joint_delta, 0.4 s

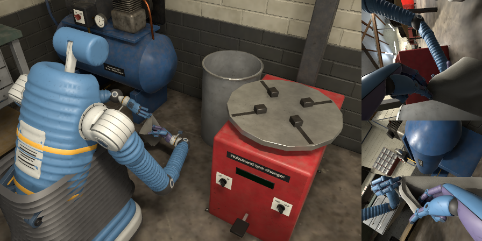R joints 47 7 -27 62 122 -87 -2, 654 45 289, -74 58 34, 62 78 0, 22, tips 15 23 145, 24 59 142, 6 60 142, -9 31 70. L joints 58 49 -54 114 100 -33 -108, 697 73 385, 62 -50 -60, 49 85 -21, 2, tips 16 -31 145, 22 -52 139, 6 -44 142, -9 -36 57. Torso joints 30. Camera -512 -952 1584, 66 43 -62, 54 -84 -1

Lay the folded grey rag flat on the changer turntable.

R492504501512500502503486t500506500i500491500m500491500r500500500 L500500500500500500500498t502459491i499509496m498521487r500500500
